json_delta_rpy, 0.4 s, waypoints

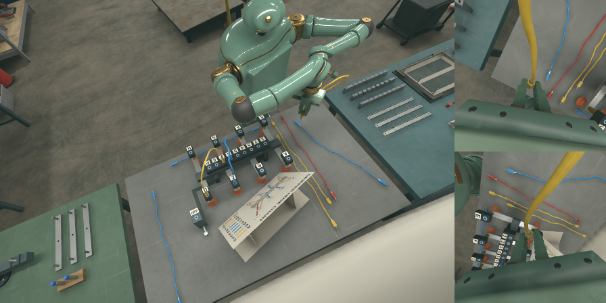R 410 -104 311, 3 -10 -99, 96 29 0, 15. L 328 118 186, 18 -1 -98, -5 -100 0, 15. Base. Camera 706 -677 1087, -44 24 -87, 66 74 -13

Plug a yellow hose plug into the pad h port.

{"right": {"position": {"x": -0.1, "y": -1.3, "z": 0.0}, "rotation": {"roll": 0.1, "pitch": 0.0, "yaw": 0.0}, "grip": 0.00}, "left": {"position": {"x": -0.2, "y": -1.3, "z": 0.3}, "rotation": {"roll": 0.1, "pitch": 0.0, "yaw": 0.0}, "grip": 0.00}, "base": {"forward": -8.2, "left": -21.0, "turn_left": -7.1}}
